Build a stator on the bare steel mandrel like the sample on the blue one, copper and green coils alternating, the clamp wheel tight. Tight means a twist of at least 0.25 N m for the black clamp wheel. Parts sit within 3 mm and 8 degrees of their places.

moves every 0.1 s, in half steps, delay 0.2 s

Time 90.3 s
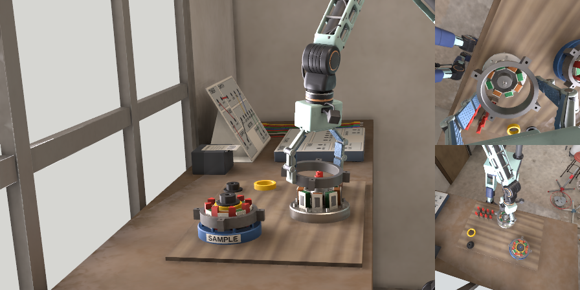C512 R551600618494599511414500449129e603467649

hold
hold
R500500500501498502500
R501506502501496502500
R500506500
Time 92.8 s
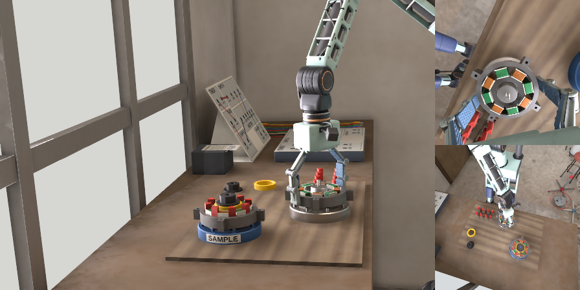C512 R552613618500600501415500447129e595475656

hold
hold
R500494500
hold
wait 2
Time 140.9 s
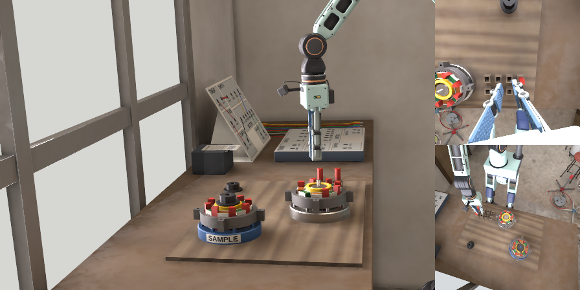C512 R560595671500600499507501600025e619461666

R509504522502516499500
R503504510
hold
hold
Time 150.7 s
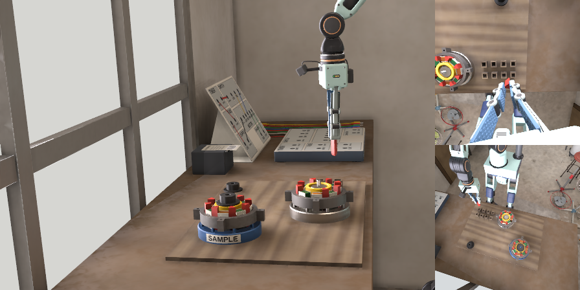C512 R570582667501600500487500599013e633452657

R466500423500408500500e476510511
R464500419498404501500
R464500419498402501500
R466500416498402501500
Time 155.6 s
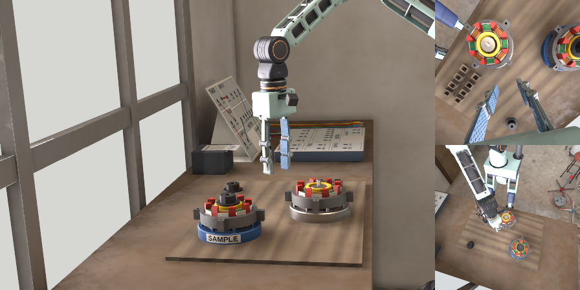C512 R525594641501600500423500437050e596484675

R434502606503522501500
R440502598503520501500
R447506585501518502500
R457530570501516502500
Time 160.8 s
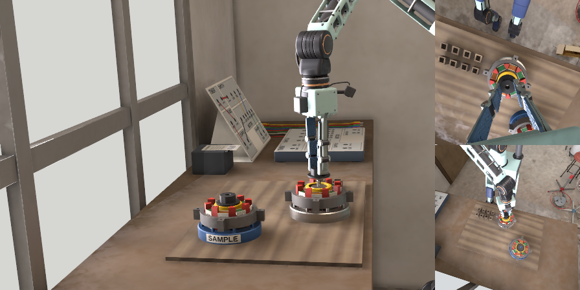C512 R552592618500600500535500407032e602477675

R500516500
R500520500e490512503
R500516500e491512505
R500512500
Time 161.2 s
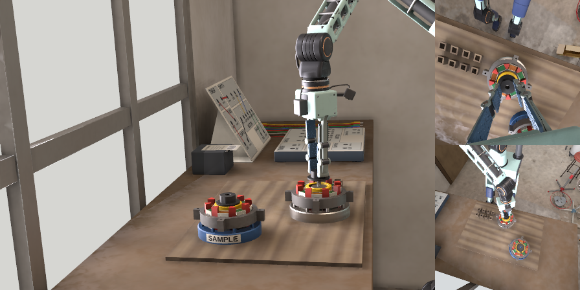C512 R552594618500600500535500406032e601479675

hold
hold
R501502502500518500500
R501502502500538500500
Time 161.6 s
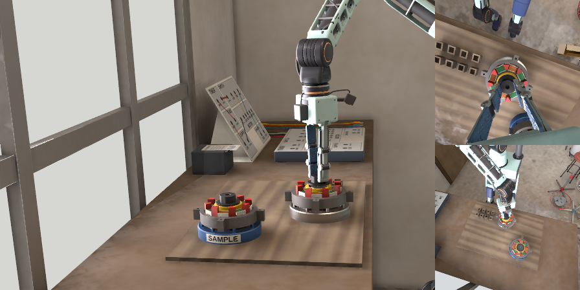C512 R552596618500600500536500407032e600480676

R501502502500568500500
R501502502500594500500
R501502502500606500500
R501502502500608500500
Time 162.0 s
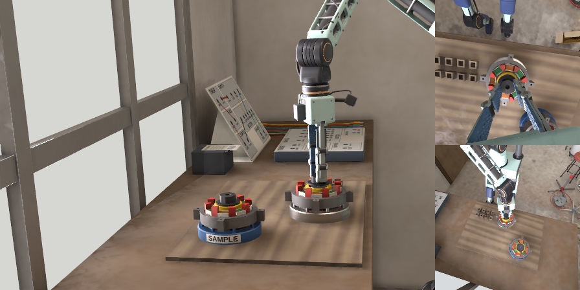C512 R552596618500600500507500400032e601477673

R500502500500610500500
R500502500500612500500e509478462
R500502500500610500500
R500502500502610499500
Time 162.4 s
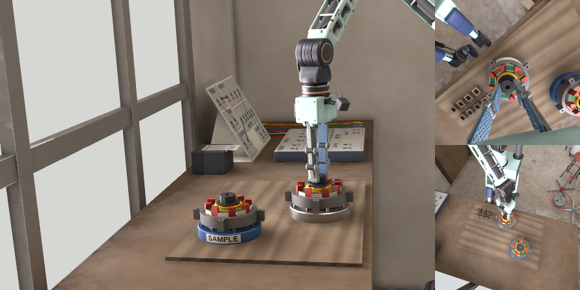C512 R552596618500600500425500434032e603469662

R498502501502610499500
R498502501500610500500
R498502501500612500500
R498502501502610499500
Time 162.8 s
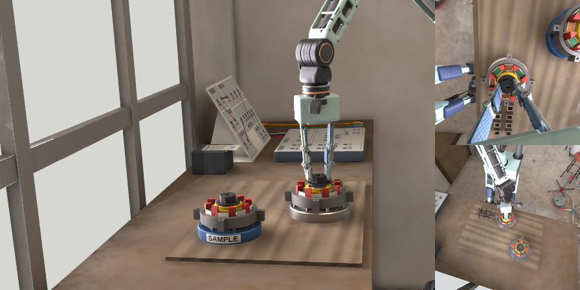C512 R552596618500600500401500512032e606465653

R498502501502612499500
R498502501500612500500
R498502501500612500500e504494472
R498502501500610500500
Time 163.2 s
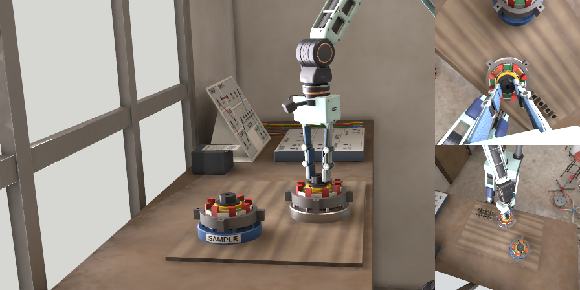C512 R553596618500600500435500576032e607463647

R499502503500610500500
R499502503500610500500
R499502503500612500500
R499502503500612500500
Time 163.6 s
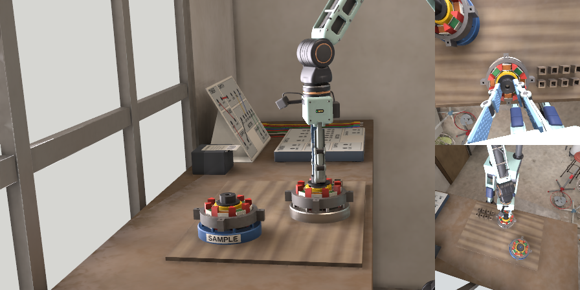C512 R553596618500600500523500597032e609461638

R499500503500612500500
R499500503500610500500
R499500503500610500500
R499500503500610500500
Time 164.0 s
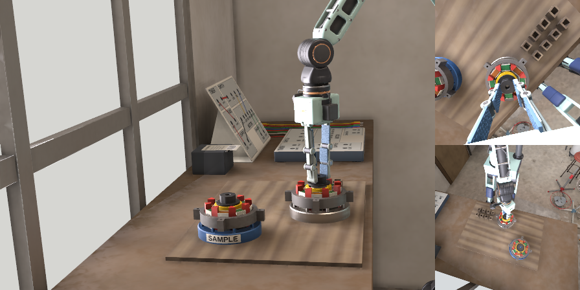C512 R553596618500600500588500547032e610461631

R499500503500610500500
R499500503500612500500
R499500503500612500500e503502476
R499500503500610500500
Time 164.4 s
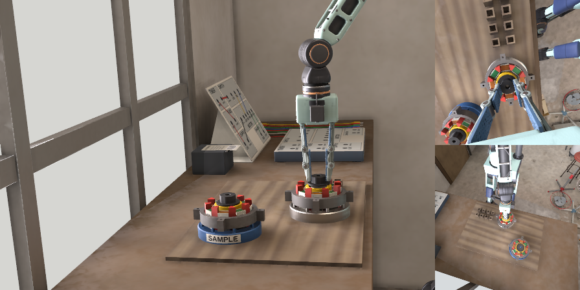C512 R553596618500600499594500466032e611461624

R501500502500608500500
R501502502500602500500
R501502502500578500500e504508459
R501502502500550500500e505510456
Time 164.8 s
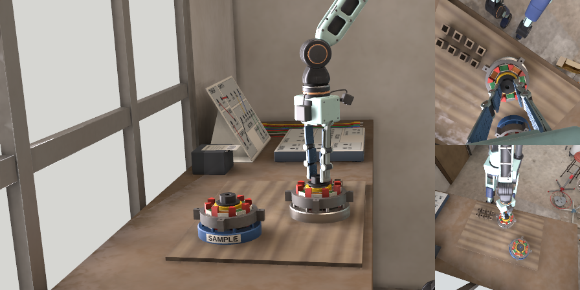C512 R552596618499600500547500412032e612461619

R501500502500524500500
R501500502500508500500
hold
hold
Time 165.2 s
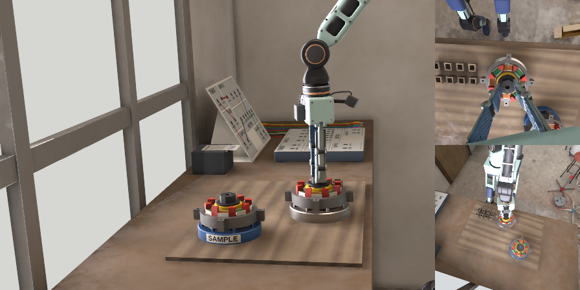C512 R552596618499600500507500400032e613463612

R501502502500498500516
hold
hold
R500500500
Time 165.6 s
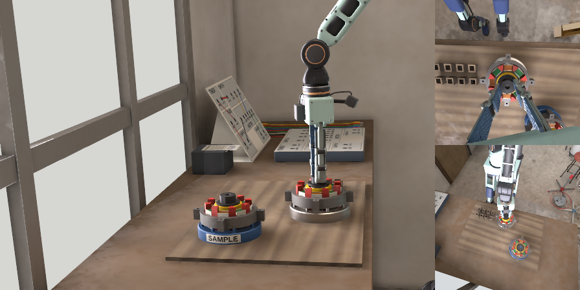C512 R552597618499600500506500400036e613463612

hold
hold
R500498500500490500500e501502491
R500498500500472500500e501502489
R499500498500446500500
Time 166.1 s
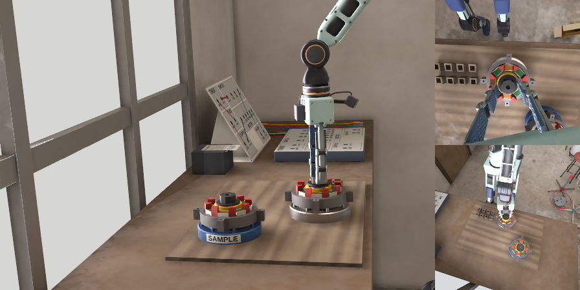C512 R552597618499600500507500400048e613463612

R500500500500416500500
R500498500500396500500
R500498500500390500500
R500500500500390500500
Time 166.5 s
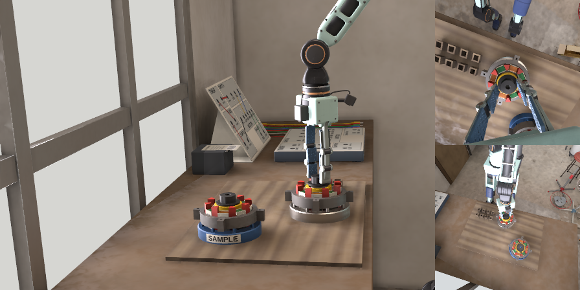C512 R552597618500600500545500411048e613462613

R500500500500388500500
R500500500500388500500
R500500500500388500500
R500500500499388498500
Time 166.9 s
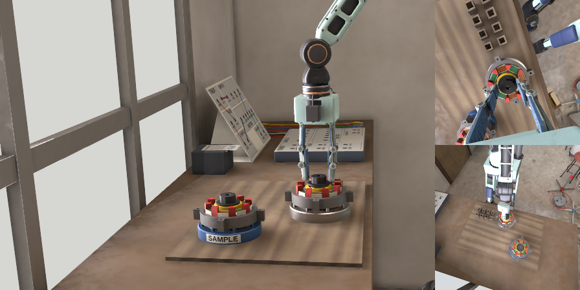C512 R553596618500600500597500475048e612461620

R500500500499388498500
R500500500500388500500
R500500500500388500500
R500500500500388500500
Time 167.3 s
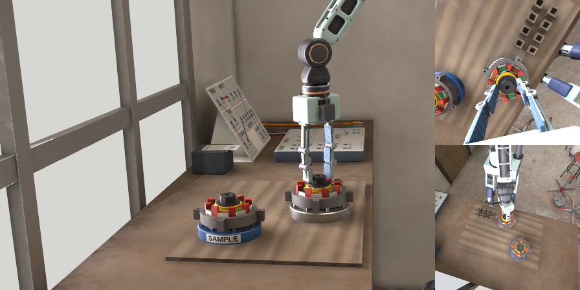C512 R553596618500600500576500565048e610460629

R500502500500388500500
R500502500500390500500
R500500500499388498500
R500498500499388498500
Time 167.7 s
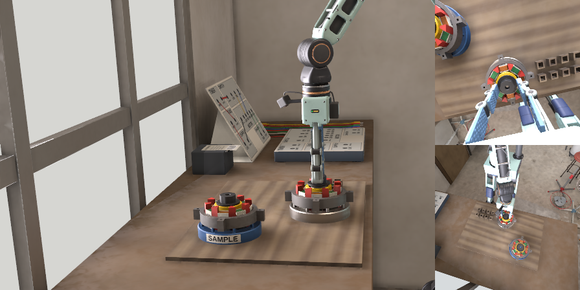C512 R553596619500600500501500600048e609461635

R500500500500390500500
R500500500500388500500
R500500500500386500500
R500500500500390500500
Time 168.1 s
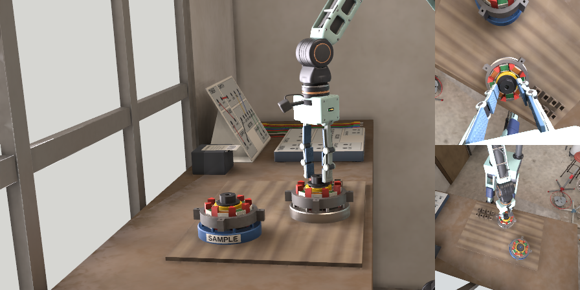C512 R552596619500600501425500566048e607462642

R500500500500390500500
R500500500500388500500
R500502500499388498500
R500500500499388498500
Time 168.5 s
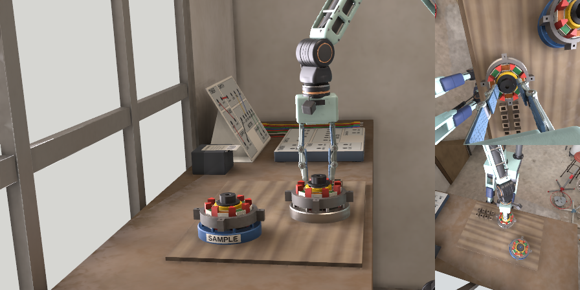C512 R552596618500600501401500488048e606464650

R500500500500388500500
R500500500498388501500
R503502501500392500500e491524547
R500500500500408500500
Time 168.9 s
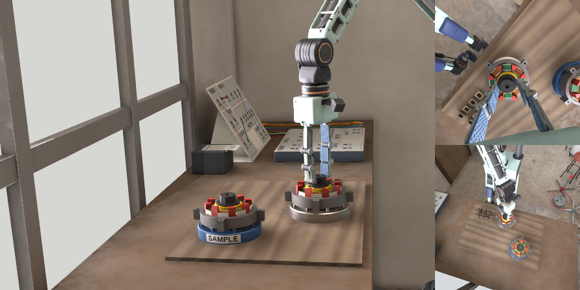C512 R552596618500600501436500423048e604466656

R500500500500434500500
R500500500500460500473
hold
hold
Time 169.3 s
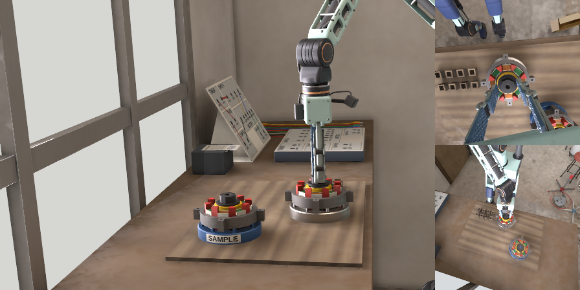C512 R552596618500600500499500400048e603471664

hold
R499500503500500500500
hold
R499500503500510500500
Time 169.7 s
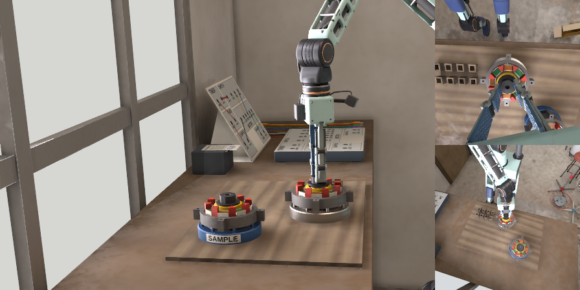C512 R552596618500600500507500400032e603471665

R499500503500528500500
R499500503500556500500
R499500503500586500500
R499500503500604500500
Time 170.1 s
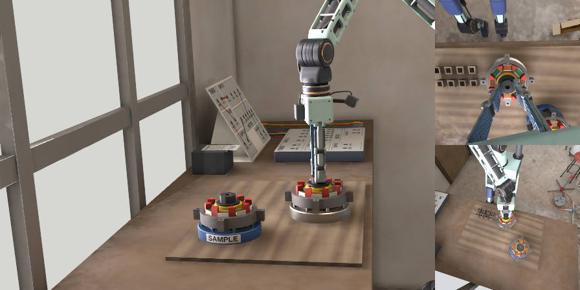C512 R552596618500600500498500400032e603471664

R499500503500612500500
R499500503500616500500
R499500503500616500500
R499500503500614500500
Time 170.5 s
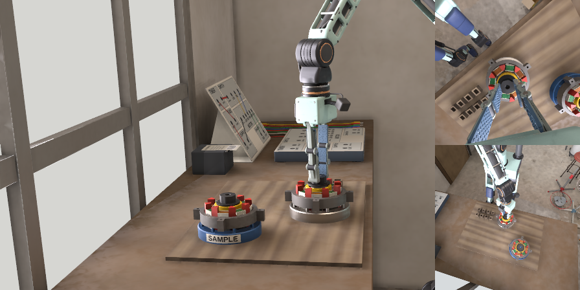C512 R552596618500600500425500434032e605466654

R499500503502614499500
R499500503502614499500
R499500503500612500500
R499502503500614500500
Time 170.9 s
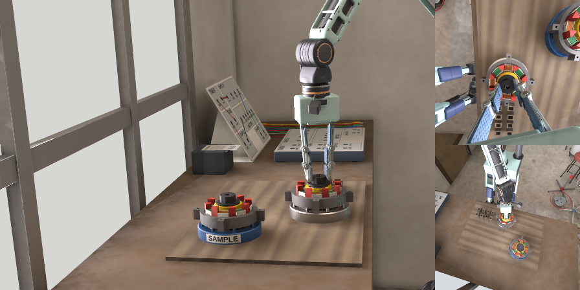C512 R552596618500600500401500514032e607463646

R499502503502614499500
R499502503502614499500
R499502503500614500500
R499502503500614500500
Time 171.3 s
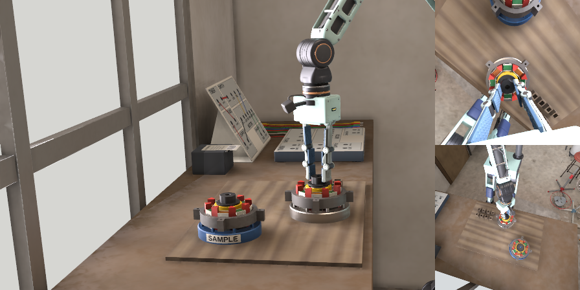C512 R552596618500600500437500578032e608462640

R499502503500612500500
R499502503500614500500
R499502503500616500500
R499502503500614500500
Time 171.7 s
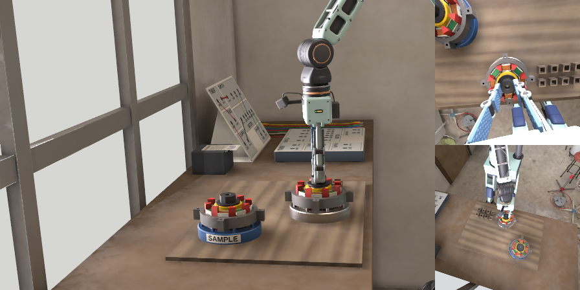C512 R553596618500600500516500599032e609461633

R499502503500614500500
R499502503500612500500
R499502503500614500500
R499502503500614500500
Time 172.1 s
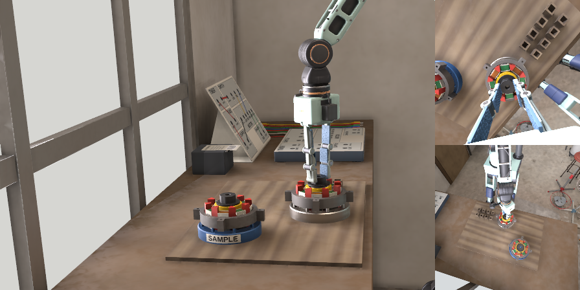C512 R553596618500600500591500542032e611461624

R499502503500614500500
R499502503500612500500
R499502503500614500500
R499502503500614500500
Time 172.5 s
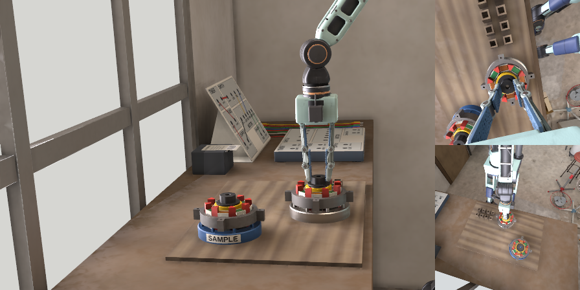C512 R553597618500600500595500469032e612461619

R499502503500610500500e502506472
R499502503500596500500
R499502503500570500500
R499502503500542500500
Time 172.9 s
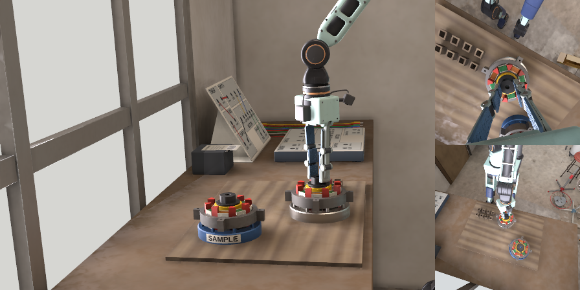C512 R552597618500600500532500405032e613463611

Re502506487
R499502503500504500500
hold
hold
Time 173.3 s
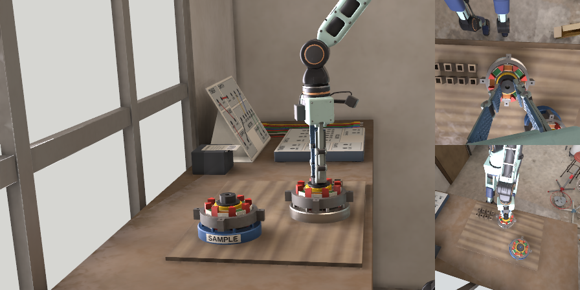C512 R552597618500600500507500400032e613464608

R500500500
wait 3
R500500500500500500516
hold
hold
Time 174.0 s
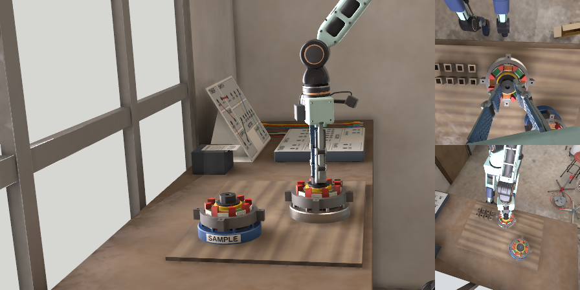C512 R552597618500600500506500400032e614464608

R500500500
hold
hold
R500500500500492500500
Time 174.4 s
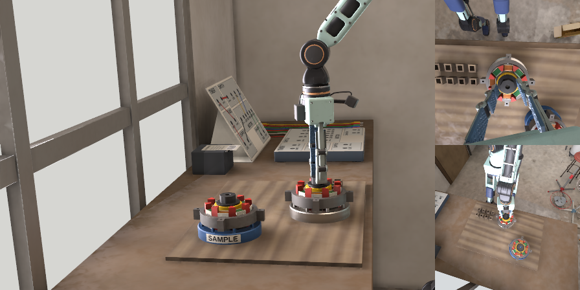C512 R552597618500600500506500400048e614464608

R500500500500476500500
R501500502500452500500
R501500502500422500500
R500500500500400500500
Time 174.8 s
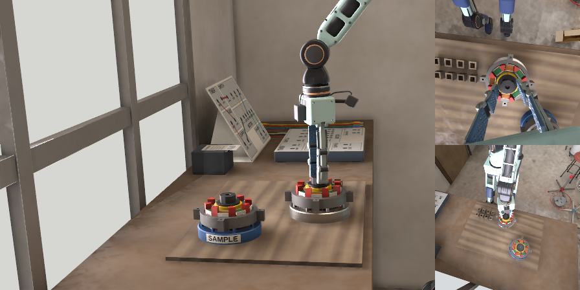C512 R552597618499600500519500402048e613464609

R498500501500392500500
R498500501500388500500
R500500500500388500500
R500500500500388500500
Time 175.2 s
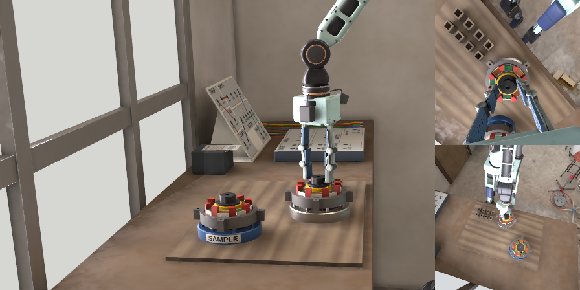C512 R552597618500600500587500451048e612462617

R500500500500390500500
R500500500499388498500
R500500500499386498500
R500500500500388500500
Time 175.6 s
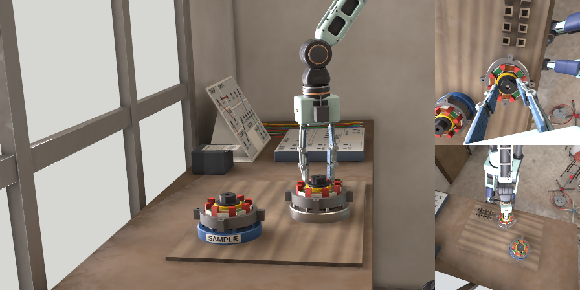C512 R553597618500600500594500534048e611461624

R500500500500390500500
R500500500500388500500
R500500500499388498500
R501500502499388498500
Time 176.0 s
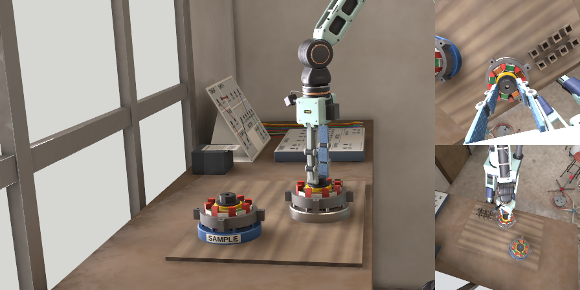C512 R553597618500600500537500593048e610461630

R500500500498388501500
R500500500498388501500
R500500500500386500500
R500500500500388500500
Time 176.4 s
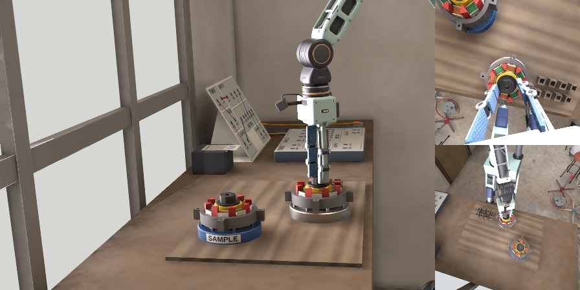C512 R553597619500600500454500589048e609461638

R500500500500388500500
R500502500500388500500
R500502500500388500500
R500500500500388500500
